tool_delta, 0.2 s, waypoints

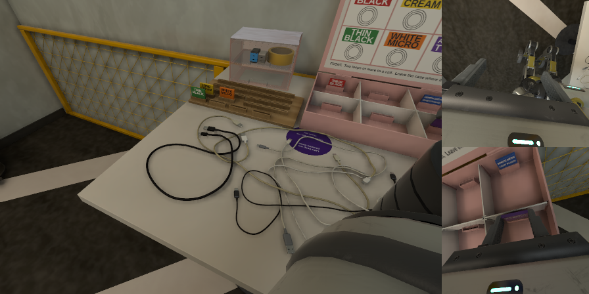R 595 303 447, 19 76 63, 90 13 -43, 49. L -377 -46 -147, 0 100 0, 77 0 64, 110. Base. Head -40 42. Camera 366, 0 67 74, 100 0 0

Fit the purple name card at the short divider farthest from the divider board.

R502500501500500500490 L500500500 B500500500
